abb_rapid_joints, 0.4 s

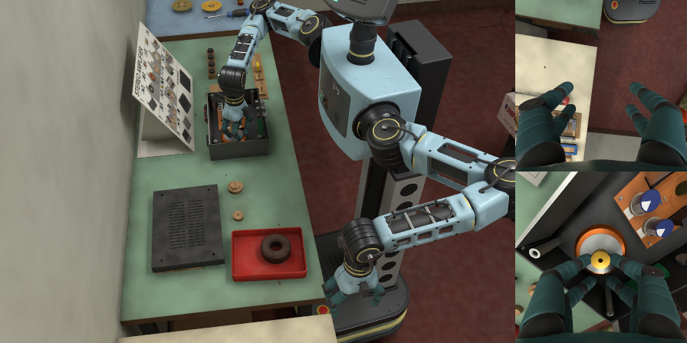R joints 53 74 -73 134 70 -83 -161, 333 -247 890, 0 0 -100, -76 -65 0, 22, tips 18 -19 131, 19 19 131, -19 15 130, -19 -15 130. L joints 69 126 -74 129 98 -81 3, 246 480 1000, 0 0 -100, -100 2 0, 76, tips 19 46 131, 19 -46 131, -19 -46 131, -19 46 132. Torso joints 720. Base. Camera 561 986 2030, -16 -67 -73, -96 27 -4
T_ROB_R: MoveAbsJ [53.4,74.4,-73.0,134.1,70.2,-83.5,-161.4], vmax, fine, tool0;
T_ROB_R: g_MoveTo 21.6;
T_ROB_R: Set_thumb [18.4,-19.2,131.1];
T_ROB_R: Set_index [18.6,18.6,130.5];
T_ROB_R: Set_middle [-18.6,15.3,130.3];
T_ROB_R: Set_ring [-18.6,-15.3,130.4];
T_ROB_L: MoveAbsJ [68.7,126.0,-74.2,129.4,98.3,-80.9,3.1], vmax, fine, tool0;
T_ROB_L: g_MoveTo 75.7;
T_ROB_L: Set_thumb [18.8,46.2,131.1];
T_ROB_L: Set_index [18.6,-45.7,131.1];
T_ROB_L: Set_middle [-18.6,-46.4,130.9];
T_ROB_L: Set_ring [-18.6,45.6,131.5];
Set_torso [719.5];
Set_base [0.0,0.0,0.0];

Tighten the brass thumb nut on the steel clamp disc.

T_ROB_R: MoveAbsJ [52.1,71.6,-70.7,131.6,70.2,-85.1,-126.8], vmax, fine, tool0;
T_ROB_R: g_MoveTo 4.7;
T_ROB_R: Set_thumb [18.4,-8.5,128.0];
T_ROB_R: Set_index [18.6,6.3,126.4];
T_ROB_R: Set_middle [-18.6,4.4,126.4];
T_ROB_R: Set_ring [-18.6,-4.4,126.4];
T_ROB_L: g_MoveTo 75.4;
T_ROB_L: Set_thumb [18.8,45.7,130.5];
T_ROB_L: Set_index [18.6,-45.9,131.1];
T_ROB_L: Set_middle [-18.6,-46.2,130.5];
T_ROB_L: Set_ring [-18.6,45.7,131.9];
Set_base [0.0,-0.1,0.0];
